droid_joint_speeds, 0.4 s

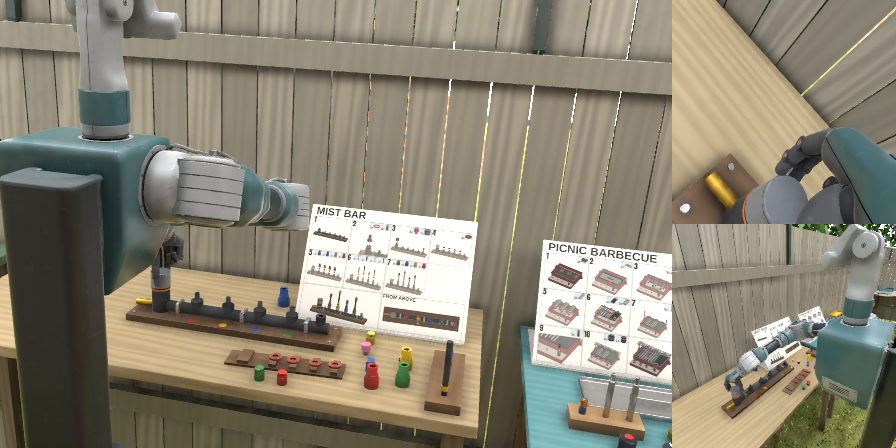R joints 72 8 -97 91 35 -71 79, 524 161 109, 0 -1 -100, 96 27 0, 56, tips 15 11 124, 24 82 126, 6 82 126, -10 40 66, -21 39 60. Torso joints 820. Base. Camera -869 -568 745, 93 20 -30, 22 -97 5

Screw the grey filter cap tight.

[0.26, 0.20, -0.23, -0.15, 1.03, 1.14, -1.87, 0.42, 0.000, 0.000, 0.000, 0.000, 0.000, 0.000, 0.000, 0.000, 0.000, 0.000, 0.000, 0.000, 0.000, 0.000, 0.000, -0.002, 0.000, 0.000, 0.000]
